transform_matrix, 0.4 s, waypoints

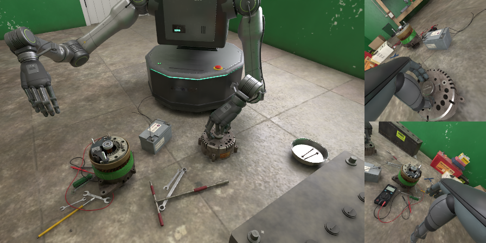R 679 -429 292, 0 1 -100, 71 70 0, 114, tips 18 -13 147, 25 124 148, 5 125 149, -15 125 145, -33 123 122. L 494 212 96, 0 0 -100, -58 82 1, 55, tips 18 -19 148, 28 -92 149, 8 -92 149, -12 -48 79, -25 -46 71. Camera 1265 258 761, -76 -21 -62, -25 97 -3
right matrix: -0.704 0.711 -0.002 0.679 0.711 0.704 0.007 -0.429 0.006 0.003 -1.000 0.292; gripper: 0.114; thumb: 0.018 -0.013 0.147; index: 0.025 0.124 0.148; middle: 0.005 0.125 0.149; ring: -0.015 0.125 0.145; little: -0.033 0.123 0.122
left matrix: -0.815 -0.579 -0.003 0.494 -0.579 0.815 0.004 0.212 0.000 0.005 -1.000 0.096; gripper: 0.055; thumb: 0.018 -0.019 0.148; index: 0.028 -0.092 0.149; middle: 0.008 -0.092 0.149; ring: -0.012 -0.048 0.079; little: -0.025 -0.046 0.071

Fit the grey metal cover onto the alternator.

left matrix: -0.803 -0.596 -0.005 0.495 -0.596 0.803 0.004 0.212 0.001 0.006 -1.000 0.090; gripper: 0.054; thumb: 0.018 -0.020 0.148; index: 0.028 -0.092 0.150; little: -0.025 -0.047 0.071
